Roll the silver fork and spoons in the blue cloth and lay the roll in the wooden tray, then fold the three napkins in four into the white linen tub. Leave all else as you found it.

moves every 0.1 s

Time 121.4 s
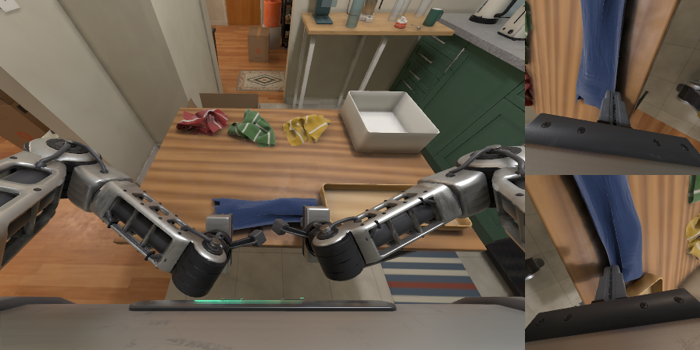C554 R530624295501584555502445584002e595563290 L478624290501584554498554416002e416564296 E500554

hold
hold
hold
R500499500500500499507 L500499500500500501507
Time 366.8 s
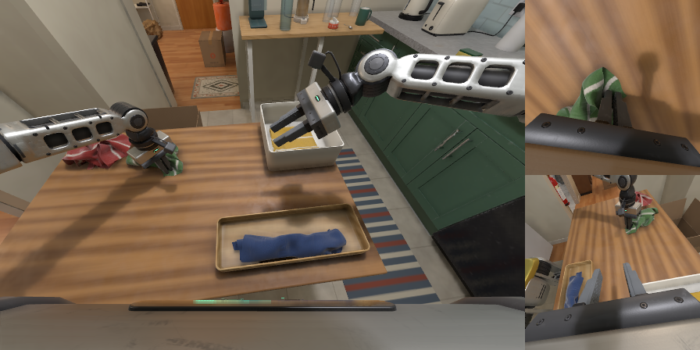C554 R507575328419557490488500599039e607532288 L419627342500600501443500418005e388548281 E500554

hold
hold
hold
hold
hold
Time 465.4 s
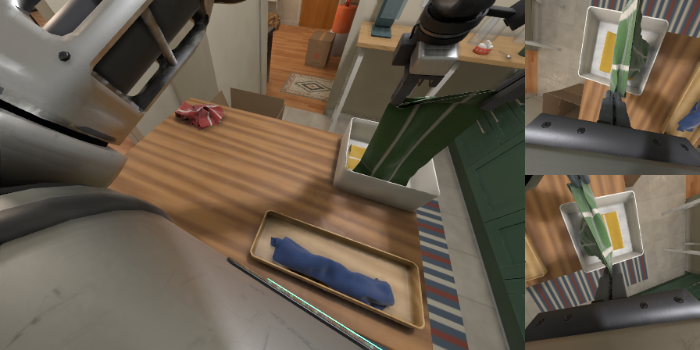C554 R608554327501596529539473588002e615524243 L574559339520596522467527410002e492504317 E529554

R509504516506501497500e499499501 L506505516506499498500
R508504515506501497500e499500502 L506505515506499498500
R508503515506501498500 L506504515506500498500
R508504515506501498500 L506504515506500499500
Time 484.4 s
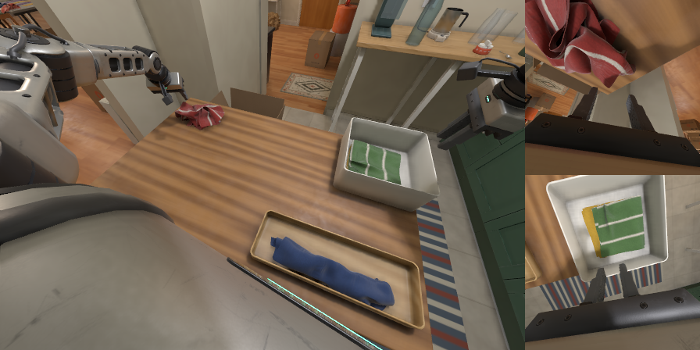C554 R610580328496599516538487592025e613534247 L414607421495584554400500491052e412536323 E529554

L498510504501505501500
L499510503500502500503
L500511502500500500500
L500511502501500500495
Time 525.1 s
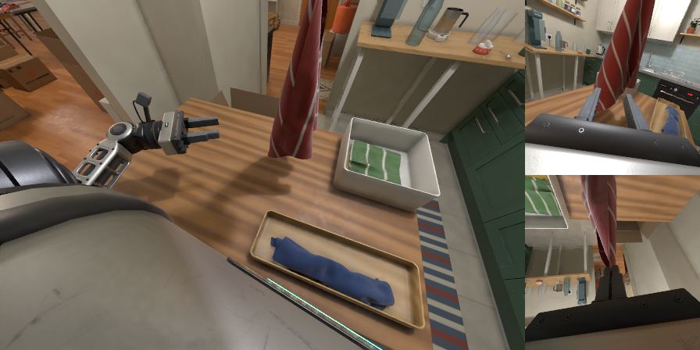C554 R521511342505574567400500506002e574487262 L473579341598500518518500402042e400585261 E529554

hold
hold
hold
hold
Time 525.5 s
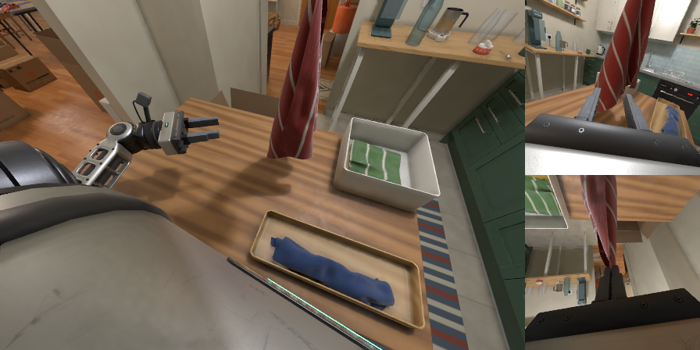C554 R521511342505574567400500506002e574487262 L473579341598500518518500402042e400585261 E529554

hold
hold
hold
hold
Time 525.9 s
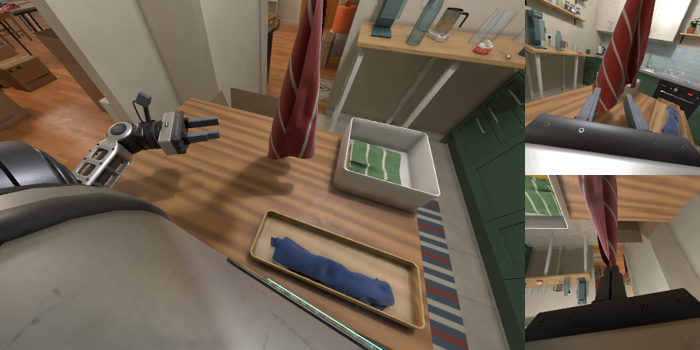C554 R521511342505574567400500506002e574487262 L473579341598500518518500402042e400585261 E529554

hold
hold
hold
hold
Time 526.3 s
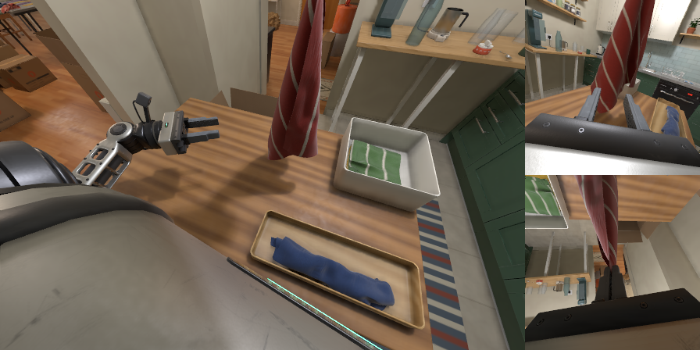C554 R521511342505574567400500506002e574487262 L473579341598500518518500402042e400585261 E529554

hold
hold
hold
hold
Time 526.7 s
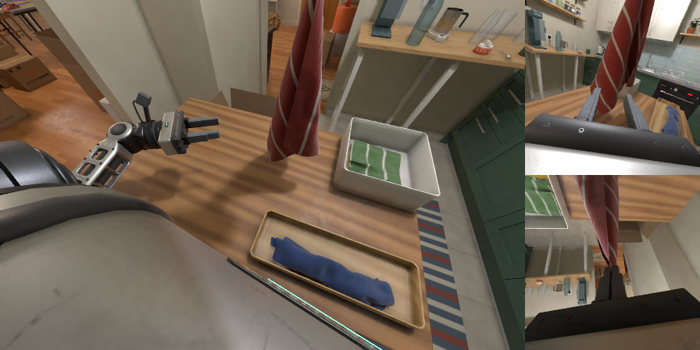C554 R521511342505574567400500506002e574487262 L473579341598500518518500402042e400585261 E529554

hold
hold
hold
hold
hold
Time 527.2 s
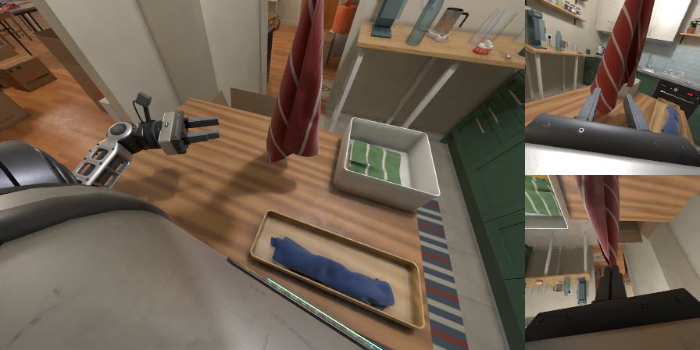C554 R521511342505574567400500506002e574487262 L473579341598500518518500402042e400585261 E529554

R498494501 L501493498499501506503e485484504
R496489501 L502486495498501511497e472468508
R495487501e492494498 L504484494497501514500
R496489501e492494498 L506486494497501514500
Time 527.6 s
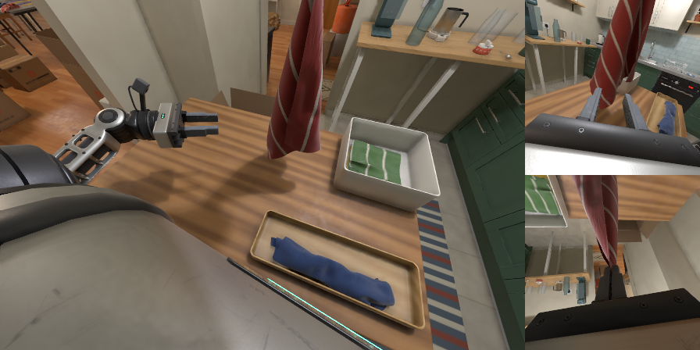C554 R520507342505574567400500506002e571486261 L473574339598514517517500401039e392575264 E529554

R497490502 L508488494498502513500
R497490502 L509491494498502513497
R497491501 L509494494498501514507
R497493501 L510498494498501513500
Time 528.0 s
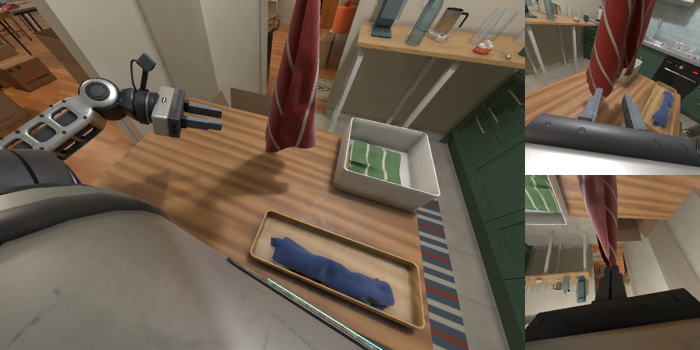C554 R518503343505574567400500506002e568484261 L477570337593534514515500401036e385563270 E529554

R498494501 L511499495499502507500
R498495501 L512500495e497485511
R498495501 L515501496500502500500e496483512
R498495500 L517501495500502500500e497481514
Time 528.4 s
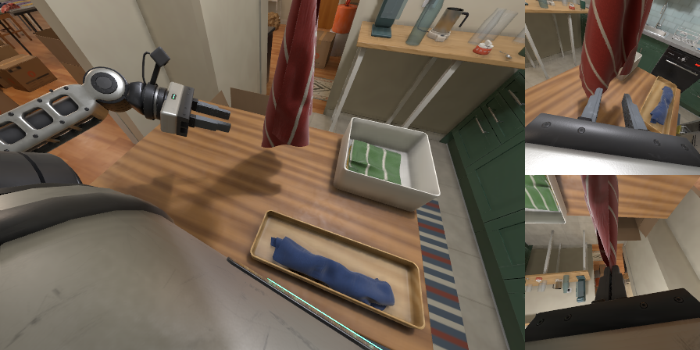C554 R517501343505574567400500506002e566484261 L483570334591540511512500401036e383555276 E529554

R498495501 L519501495500502499500e498480516
R499496501 L520503496e500479519
R499497500 L522505496500502500500e502479523
R499497500 L523505496500502500500e505478526
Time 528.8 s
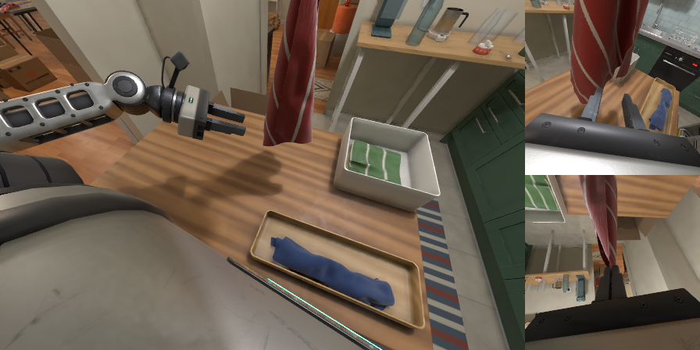C554 R517499343505574567400501506002e565483261 L491571333591540509510500400036e384546285 E529554

L525507496500502499500e507475529
L524509497
R500499501 L515506498500501500500
L505502499
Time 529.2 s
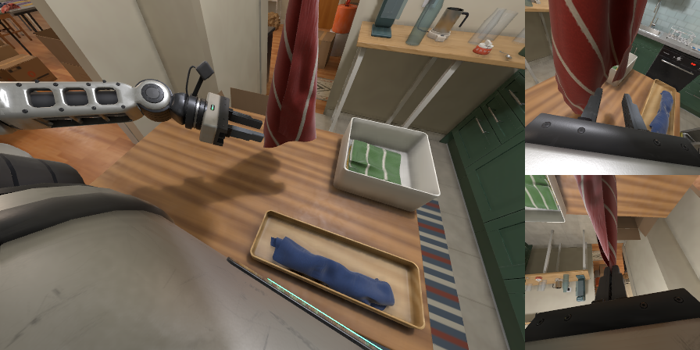C554 R517498343505574567400500506002e564483261 L501574331592539507507500400036e387537296 E529554

R499500499
hold
hold
hold
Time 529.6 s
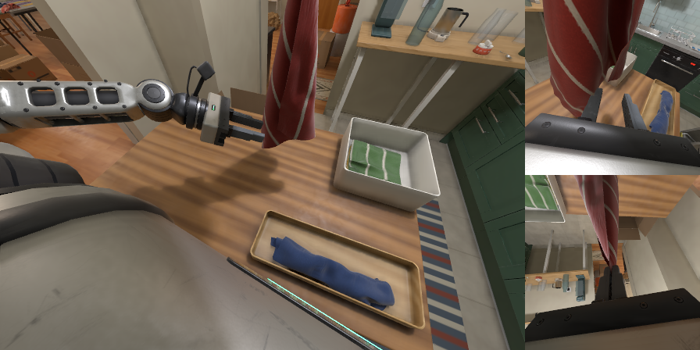C554 R516498343505574567400500506002e564483261 L501574331592539506507500400036e387537296 E529554

hold
hold
hold
hold
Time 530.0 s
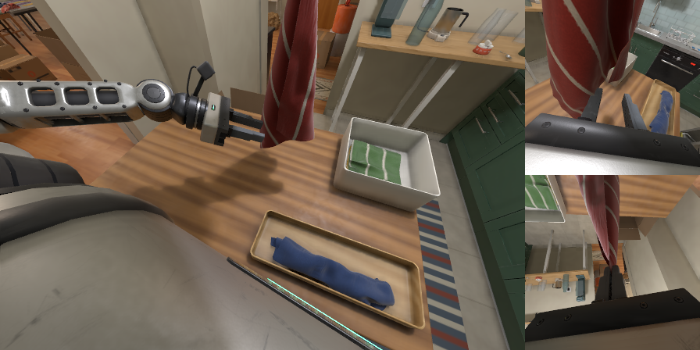C554 R516498343505574567400500506002e564483261 L501574331592539506507500400036e387537296 E529554

hold
hold
hold
hold
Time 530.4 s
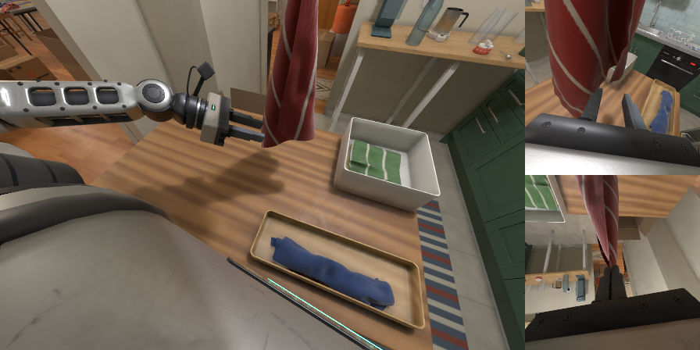C554 R516498343505574567400500506002e564483261 L501574331592539506507500400036e387537296 E529554

hold
hold
hold
hold
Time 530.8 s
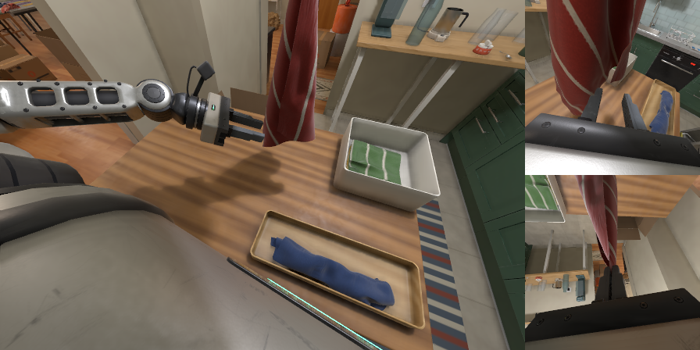C554 R516498343505574567400500506002e564483261 L501574331592539506507500400036e387537296 E529554

hold
hold
hold
hold
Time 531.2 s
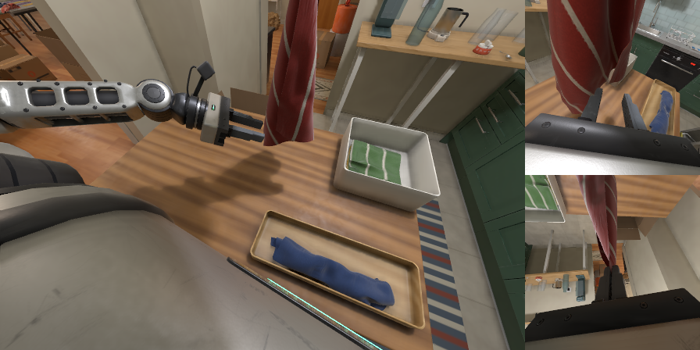C554 R516498343505574567400500506002e564483261 L501574331592539506507500400036e387537296 E529554

hold
hold
hold
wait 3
L501503496
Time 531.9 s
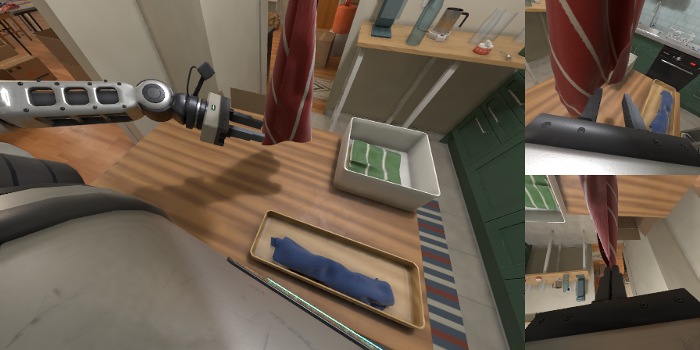C554 R516498343505574567400500506002e564483261 L501574331592539507507500400036e387537296 E529554

L502506492
L503507491
L504506493
L507507496
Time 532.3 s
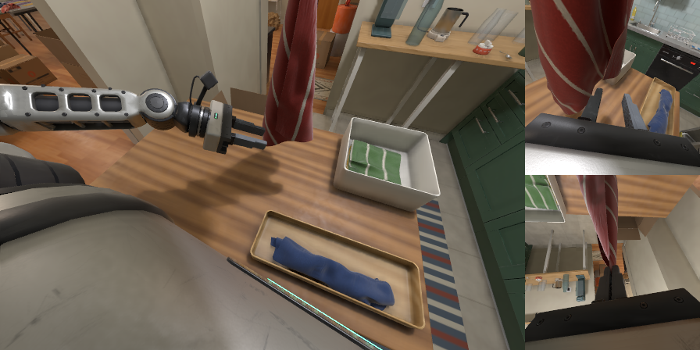C554 R516498343505574567400500506002e564483261 L502577328592539507507500400036e388537296 E529554

L510507498
L512507500
L512506502
Re500500500 L510505503e510497514
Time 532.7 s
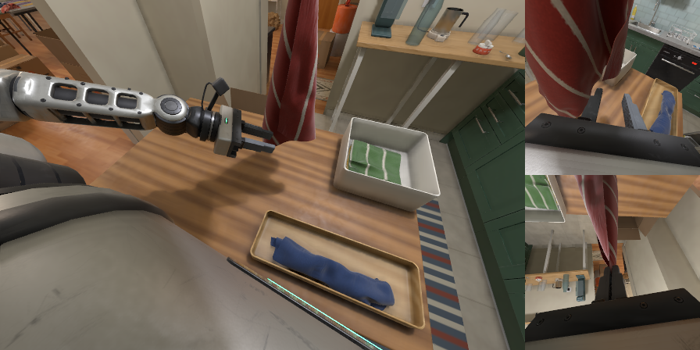C554 R516498343505574567400500506002e564483261 L507580328592539506507500400036e392533304 E529554

L509504503
L506503504500499500500
L503501507
L501501508
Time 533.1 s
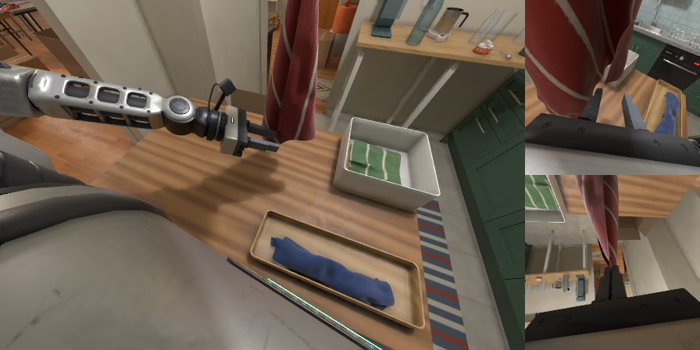C554 R516498343505574567400500506002e564483261 L509581330592539507508500400036e395533307 E529554

L501501508
L501500509
L500500509
L500500506
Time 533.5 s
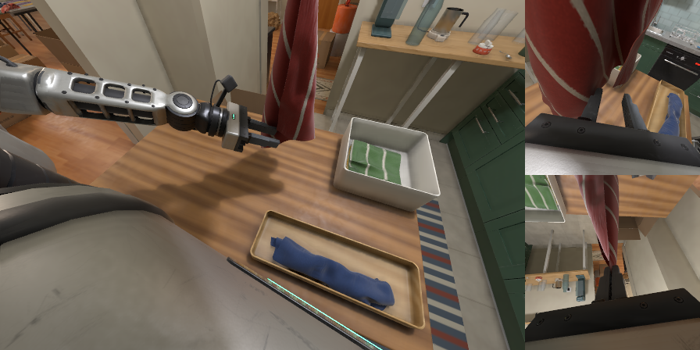C554 R516498343505574567400500506002e564483261 L510581334592539507508500400036e396533308 E529554

hold
hold
hold
hold
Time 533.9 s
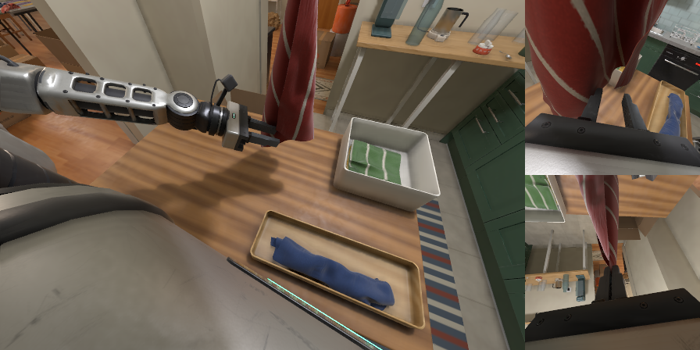C554 R516498343505574567400500506002e564483261 L510581334592539507508500400036e396533309 E529554

hold
hold
hold
hold
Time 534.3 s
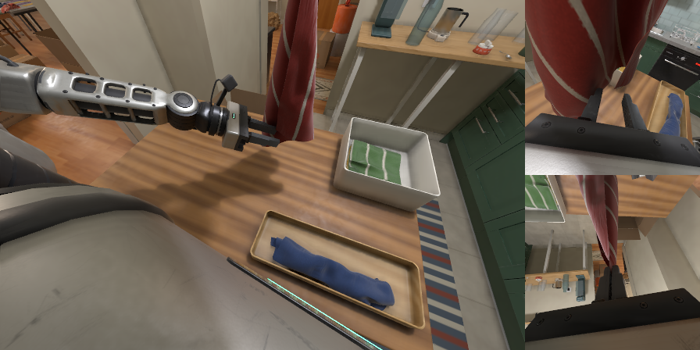C554 R516498343505574567400500506002e564483261 L510581334592539507508500400036e396533309 E529554

hold
hold
hold
hold
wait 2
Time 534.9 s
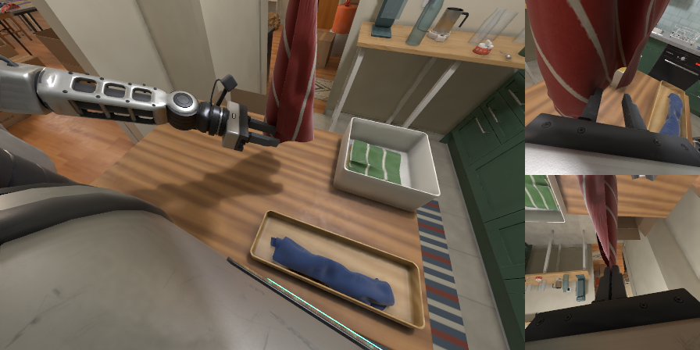C554 R516498343505574567400500506002e564483261 L510581334592539507508500400036e396533309 E529554

L502497500
Re500500500 L504493499e501502501
L506491499
L505492499500500500500
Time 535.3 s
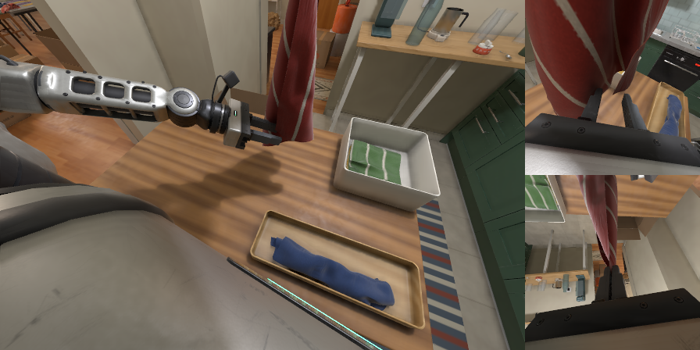C554 R516498343505574567400500506002e564483261 L511579334592539507508500400036e396533309 E529554

L505491499
L505492499
L503495499
hold
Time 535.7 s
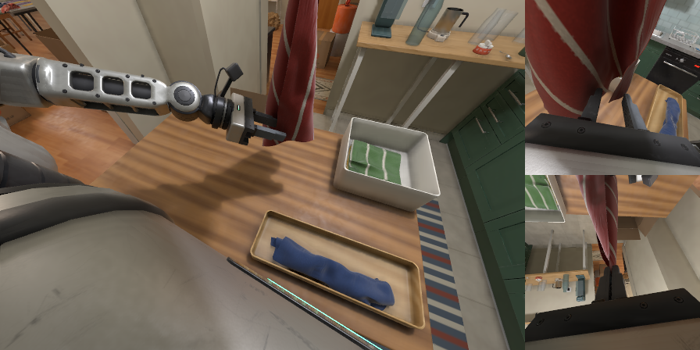C554 R516498343505574567400500506002e564483261 L513576333592539507508500400036e397532310 E529554

L500499500
hold
hold
hold
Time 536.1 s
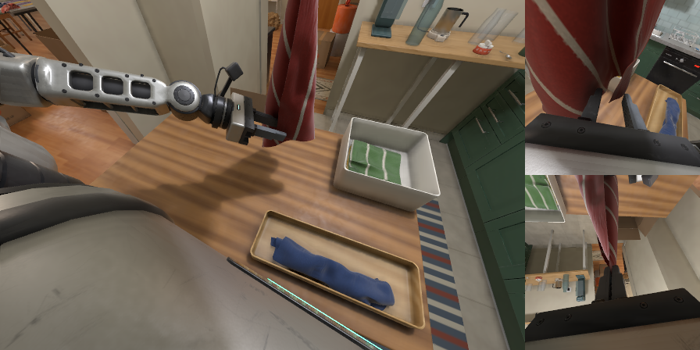C554 R516498343505574567400500506002e564483261 L513575333592539507508500400036e397532310 E529554

hold
hold
hold
hold
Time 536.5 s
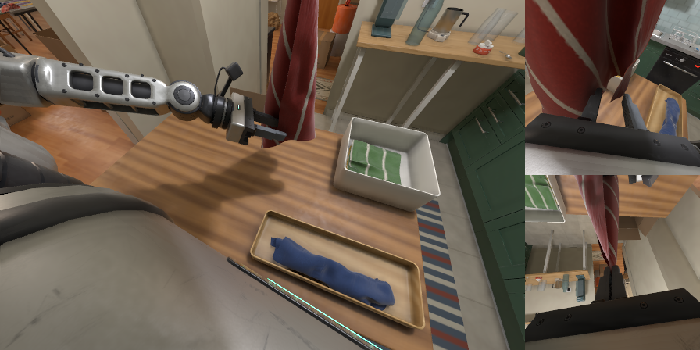C554 R516498343505574567400500506002e564483261 L513575333592539507508500400036e397532310 E529554

hold
hold
L502501500500501500482
L504502500500501500464
hold
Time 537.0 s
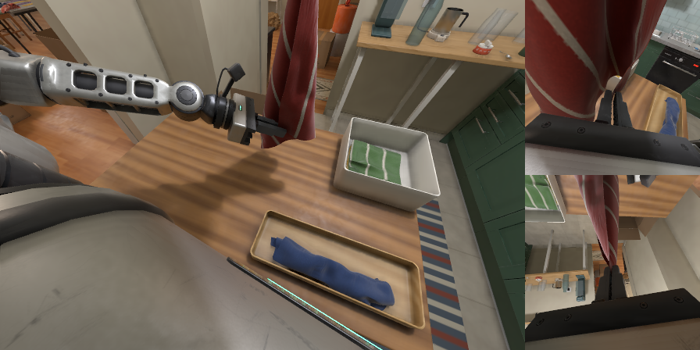C554 R516498343505574567400500506002e564483261 L514576333592539506507500400002e398532311 E529554

hold
hold
hold
hold
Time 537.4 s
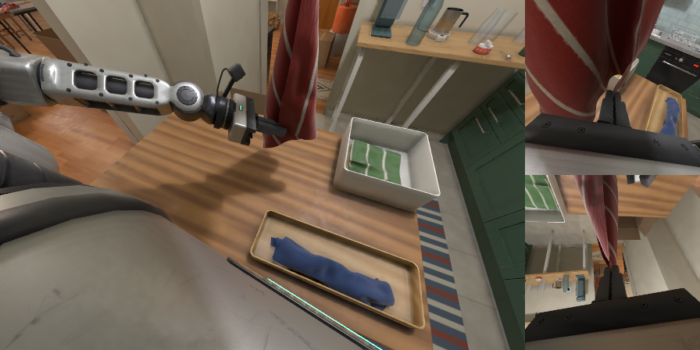C554 R516498343505574567400500506002e564483261 L514576333592539506507500400002e398532311 E529554

hold
hold
hold
hold
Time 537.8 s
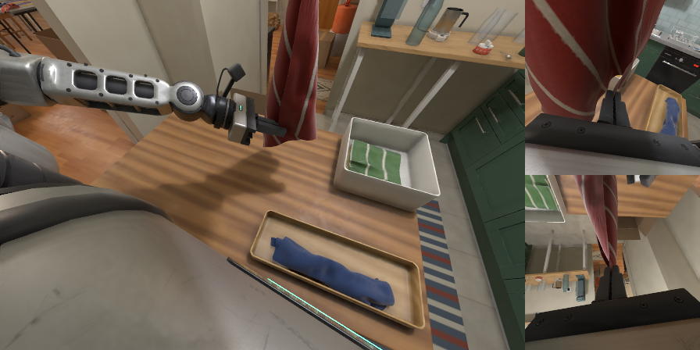C554 R516498343505574567400500506002e564483261 L514576333592539506507500400002e398532311 E529554

hold
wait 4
R502500499499504503500 L490498505501500503500
R505500498498508507500 L479497511503501507500
R505499498497510508500 L474495514503502509500
